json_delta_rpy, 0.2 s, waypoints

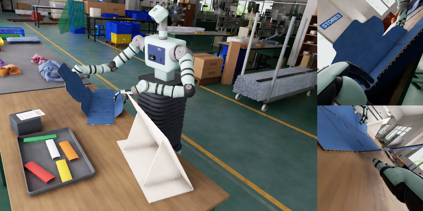R 580 -287 778, 12 25 -96, 41 87 27, 25, tips 47 87 62, 22 121 81, 4 129 85. L 507 85 833, 33 -25 -91, -73 55 -41, 46, tips 13 -9 105, 18 -68 106, 4 -66 106. Base. Camera 1388 1231 1462, -68 -61 -40, -70 71 10

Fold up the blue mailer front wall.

{"right": {"position": {"x": 0.0, "y": 0.4, "z": 0.1}, "grip": 0.30, "thumb": {"thumb_x": 0.3, "thumb_y": 0.2, "thumb_z": 0.1}, "index": {"index_x": 0.1, "index_y": 0.0, "index_z": 0.0}, "middle": {"middle_x": 0.2, "middle_y": -0.4, "middle_z": 0.5}}, "left": {"rotation": {"roll": 0.0, "pitch": 0.3, "yaw": 0.0}, "grip": 0.40, "thumb": {"thumb_x": 0.0, "thumb_y": -5.7, "thumb_z": 0.0}, "index": {"index_x": 0.0, "index_y": 9.0, "index_z": 0.0}, "middle": {"middle_x": -1.0, "middle_y": 9.6, "middle_z": 0.0}}, "base": {"forward": -0.1, "left": 0.1, "turn_left": 0.0}}
